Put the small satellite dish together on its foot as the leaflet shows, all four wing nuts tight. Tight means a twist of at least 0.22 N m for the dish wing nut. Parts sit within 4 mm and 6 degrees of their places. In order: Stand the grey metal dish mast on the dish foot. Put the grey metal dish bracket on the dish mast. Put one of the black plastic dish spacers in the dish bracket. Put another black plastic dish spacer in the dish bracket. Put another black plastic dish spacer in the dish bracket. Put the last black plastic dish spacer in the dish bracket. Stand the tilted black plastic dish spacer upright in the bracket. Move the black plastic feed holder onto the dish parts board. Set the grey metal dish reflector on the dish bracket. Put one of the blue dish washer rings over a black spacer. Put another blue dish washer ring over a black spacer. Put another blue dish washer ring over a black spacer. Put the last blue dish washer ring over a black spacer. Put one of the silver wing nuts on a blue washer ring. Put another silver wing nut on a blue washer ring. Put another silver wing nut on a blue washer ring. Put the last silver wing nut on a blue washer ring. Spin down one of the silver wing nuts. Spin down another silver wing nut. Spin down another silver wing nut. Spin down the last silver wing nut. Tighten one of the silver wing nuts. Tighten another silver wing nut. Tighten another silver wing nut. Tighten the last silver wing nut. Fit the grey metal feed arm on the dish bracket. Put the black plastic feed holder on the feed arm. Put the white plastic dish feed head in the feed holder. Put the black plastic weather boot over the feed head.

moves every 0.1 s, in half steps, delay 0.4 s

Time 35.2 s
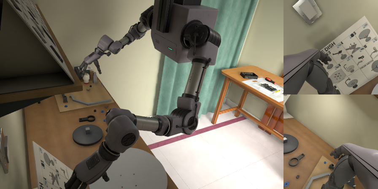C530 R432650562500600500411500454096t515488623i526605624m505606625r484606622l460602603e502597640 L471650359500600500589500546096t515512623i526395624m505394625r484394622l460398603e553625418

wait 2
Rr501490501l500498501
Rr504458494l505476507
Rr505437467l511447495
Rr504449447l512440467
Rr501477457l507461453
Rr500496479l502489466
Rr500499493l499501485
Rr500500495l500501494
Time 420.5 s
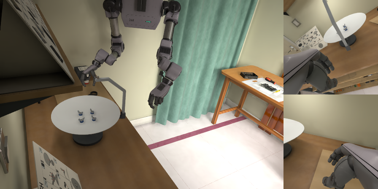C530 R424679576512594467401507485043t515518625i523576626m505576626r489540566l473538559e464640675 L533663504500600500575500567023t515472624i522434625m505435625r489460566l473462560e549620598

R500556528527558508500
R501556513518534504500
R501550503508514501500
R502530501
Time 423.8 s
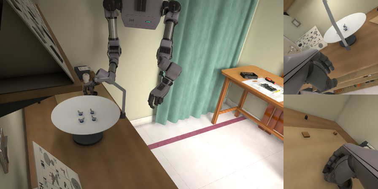C530 R420708587496600494415500552021t515527625i522563626m505564626r489540566l473538559e460642655 L533663504500600500575500567023t515472624i522434625m505435625r489460566l473462560e549620598

R500496500t505539481i498478491m500480490r500500497l500500498
R500472500500498500500l500500498
R500444494501494498500r500500497l500500498
R498422471502476494500l500501498
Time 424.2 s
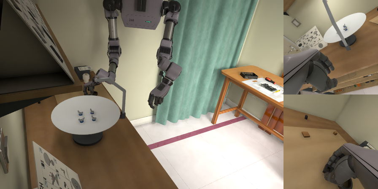C530 R420708587496600494415500552018t515530624i522563625m505563625r489540564l473538557e460642655 L533663504500600500575500567023t515472624i522434625m505435625r489460566l473462560e549620598

R497410445503458493500r500501497l500501498
R498406426503450493500
R501410417503446493500r500501498l500501498
R505412412502444494500
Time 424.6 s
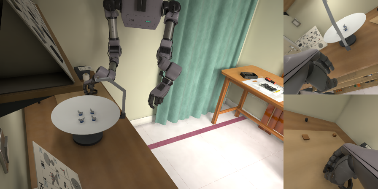C530 R420702587497600494414501551018t515530624i522563625m505563625r489540560l473538555e460642656 L533663504500600500575500567023t515472624i522434625m505435625r489460566l473462560e549620598

R509416414500444494500r500501498
R515416414500444494500
R517416415500444496500
R522416414497442497500
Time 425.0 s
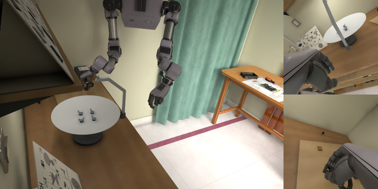C530 R420682572505600497402505517018t515530624i522563625m505563625r488541557l473539552e460641649 L533663504500600500575500567023t515472624i522434625m505435625r489460566l473462560e549620598

R523416415497440497500
R528418419496442499500
R533418418496442500500
R537420420496444500500
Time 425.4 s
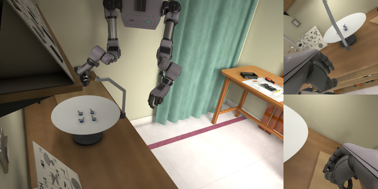C530 R424661551510600500405510470018t515530624i522563625m505563625r488542556l472539551e460637632 L533663504500600500575500567023t515472624i522434625m505435625r489460566l473462560e549620598

R540420417495444502500
R542420416495442502500
R545424419496444500500
R547420419496442500500
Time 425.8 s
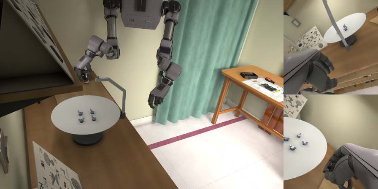C530 R429646536510599502423509437018t515530624i522563625m505563625r488542556l472539551e460632620 L533663504500600499575500567023t515472624i522434625m505435625r489460566l473462560e549620598

R548422422494442500500
R549424420494438498500
R549432420494438498500
R548442422495436496500
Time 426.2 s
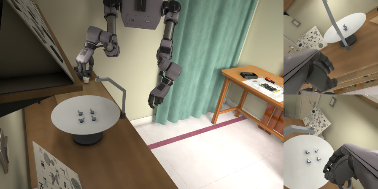C530 R438628517507600503457506410018t515530624i522563625m505563625r488542556l472539551e460622604 L533663504500600500575500567023t515472624i522434625m505435625r489460566l473462560e549620598

R544464433495440496500
R530496456495458496500
R515526478497480497500
R507528494500492500500
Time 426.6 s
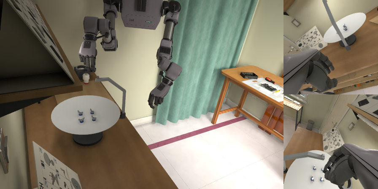C530 R449612500506600503502503400018t515530624i522563625m505563625r488542556l472539551e457605589 L533663504500600500575500567023t515472624i522434625m505435625r489460566l473462560e549620598

R500512500500498500500
hold
R500502500
hold
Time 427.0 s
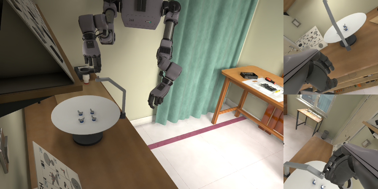C530 R455609489507600502533500406018t515530624i522563625m505563625r488542556l472539551e454595582 L533663504500600500575500567023t515472624i522434625m505435625r489460566l473462560e549620598

R499506502496502499500
R498512506494504500500
R499518508
R500516504498502499500
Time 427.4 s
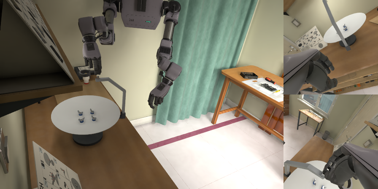C530 R455611489507600503534500406018t515530624i522563625m505563625r488542556l472539551e454595583 L533663504500600500575500567023t515472624i522434625m505435625r489460566l473462560e549620598

R500510500
R500504500
hold
hold
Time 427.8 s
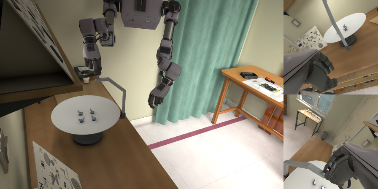C530 R455613490507600500532497405018t515530624i522563625m505563625r488542556l472539551e455599585 L533663504500600500575500567023t515472624i522434625m505435625r489460566l473462560e549620598

hold
R499500502
R499500502501500498500
R499504502
R497508501
R498510499
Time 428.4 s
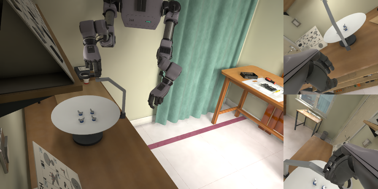C530 R455615490507600499532497405018t515530624i522563625m505563625r488542556l472539551e455600585 L533663504500600500575500567023t515472624i522434625m505435625r489460566l473462560e549620598

R501510498
R500510500
R500514500
R500516500
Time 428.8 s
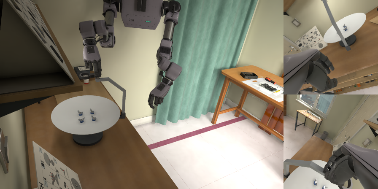C530 R455615491508600499532497405018t515530624i522563625m505563625r488542556l472539551e454600586 L533663504500600500575500567023t515472624i522434625m505435625r489460566l473462560e549620598

R499516502
R501518503
R501520503
Rt507539481r500501500l500501499
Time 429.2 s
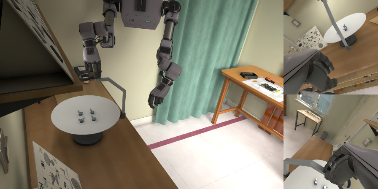C530 R455617490508600499532497405018t515530624i522562625m505563625r488542556l472539551e454601586 L533663504500600500575500567023t515472624i522434625m505435625r489460566l473462560e549620598

hold
hold
R500500500500500500500
hold
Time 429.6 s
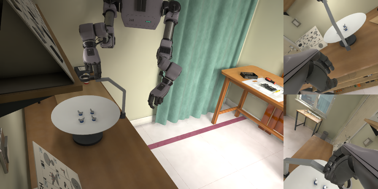C530 R455618490508600499532496405018t515530624i522562625m505563625r488542556l472539551e454602586 L533663503500600500575500567023t515472624i522434625m505435625r489460566l473462560e549620598

hold
hold
R500500500
hold
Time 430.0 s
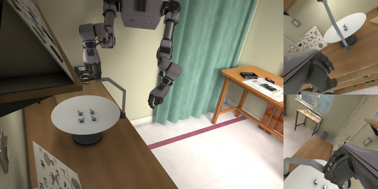C530 R455618490508600499532497405018t515530624i522562625m505563625r488543556l472540550e454602586 L533663504500600500575500567023t515472624i522434625m505435625r489460566l473462560e549620598

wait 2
Rt504528489i499484495m500486494
Rt501509498i500495499m500496499
Rt500499500i500501500m500501500
hold
Ri500501500
Rt500500499i500501500m500501500
Rt500498500i500503500m500503500
Rt500494500i501507500m500507500r500498503l500499503
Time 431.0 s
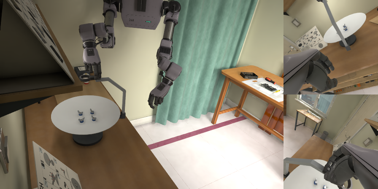C530 R455618490508600499532496405021t515528625i522564626m505564626r488543556l472540550e454602586 L533663504500600500575500567023t515472624i522434625m505435625r489460566l473462560e549620598

Rt500491500i501509500m500509500r500499505l500499504
Ri501508500m500508500r500499505l500499505
Rm500504500r500499506l500499505
Rt500499500r500499505l500499504
R499494502r500499504l500499503
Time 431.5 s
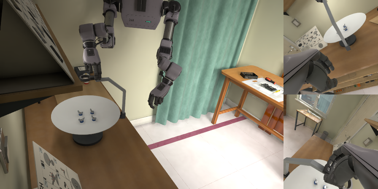C530 R455618490508600499532496405030t515524624i522569626m505569625r488542557l472540552e454602586 L533663504500600500575500567023t515472624i522434625m505435625r489460566l473462560e549620598

R498474506502502501500l500499502
R491456518502508501500t500499500i500501500m500502500r500499501
R476460553502528501500t500498500i500502500m500503500
R461480592502546501500i500501500m500502500
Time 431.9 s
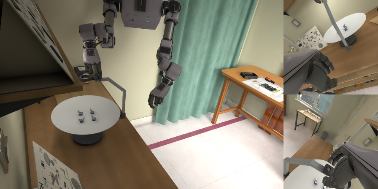C530 R455618490508600499532496405042t515518624i523575626m505575626r489541564l473538558e454602586 L533663504500600500575500567023t515472624i522434625m505435625r489460566l473462560e549620598

R455510614504552500500t500496500i500503500m500503500
R454530617505552498500t500498500i500501500m500501500
R452540612507548498500t500496500i500504500m500504500
R450546610509546499500t500499500i500501500m500501500
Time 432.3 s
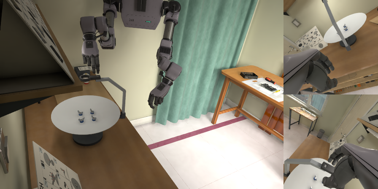C530 R451611498507600498518497402045t515517624i523577626m505577626r489540566l473537559e455604588 L533663503500600500575500567023t515472624i522434625m505435625r489460566l473462560e549620598

R451546608509546499500t500496500i500504500m500504500
R450548610507546498500t500499500i500501500m500501500
R454552606507546498500t500496500i500505500m500504500
R454554605509548499500t500499500i500501500m500501500
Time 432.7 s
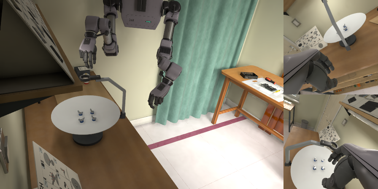C530 R442617523508600498481499402051t515514624i523579626m505580626r489540566l473537559e458621603 L533663504500600500575500567023t515472624i522434625m505435625r489460566l473462560e549620598

R459550604508548501500t500496500i500504500m500504500
R463548606506548502500t500498500i500501500m500501500
R462550612506550502500t500495500i500505500m500504500
R462554614506550502500t500498500i500502500m500501500
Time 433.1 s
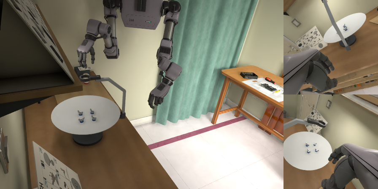C530 R432627546510600499448504415057t515511624i524583626m505583626r489540566l473537559e459632620 L533663504500600500575500566023t515472624i522434625m505435625r489460566l473462560e549620598

R460556613507552503500t500496500i500504500m500505500
R461554609507552503500t500498500i500502500m500502500
R463554610505552504500t500495500i500505500m500505500
R465552615505550504500t500495500i500505500m500505500
